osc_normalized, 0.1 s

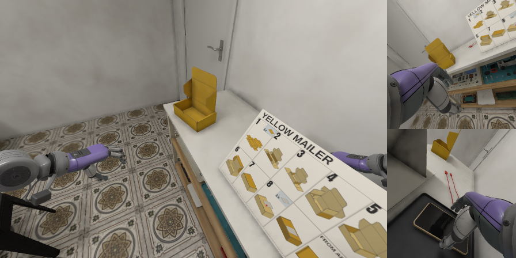R 513 -482 809, 0 0 -100, 88 47 0, 84, tips 15 -2 125, 21 97 126, 4 97 126, -12 99 121. L 429 293 890, 21 -15 -97, -79 55 -26, 56, tips 15 -12 125, 21 -82 125, 4 -83 126, -13 -82 122. Base. Camera 172 6 1314, 74 6 -66, 8 -100 0

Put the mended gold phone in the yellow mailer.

[0.000, 0.000, 0.000, 0.000, 0.000, 0.000, -0.80, 0.000, 0.000, 0.000, 0.000, 0.000, 0.000, 0.000, 0.000, 0.000, 0.000, 0.000, 0.000, 0.000, 0.000, 0.000, 0.000, 0.000, 0.000, -0.16, 0.000, 0.000, 0.000, 0.000, 0.000, 0.000, 0.000, 0.000, 0.000, 0.000, 0.000, 0.000, 0.000, 0.000, 0.000]
